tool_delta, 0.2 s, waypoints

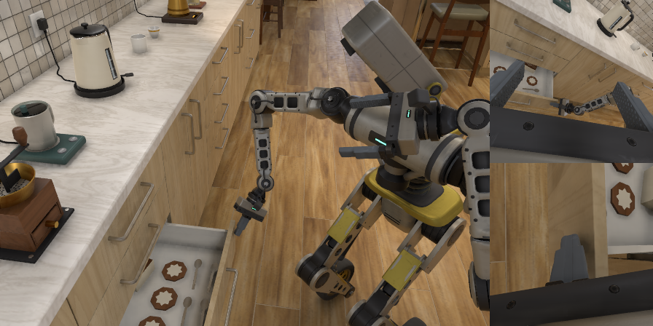R -11 1027 993, -47 75 -47, -84 -55 -4, 0. L 212 373 643, -83 35 44, 30 -39 87, 110. Camera 1137, 1 58 81, 100 -1 0

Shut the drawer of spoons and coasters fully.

R475548521492494510501 L500500500
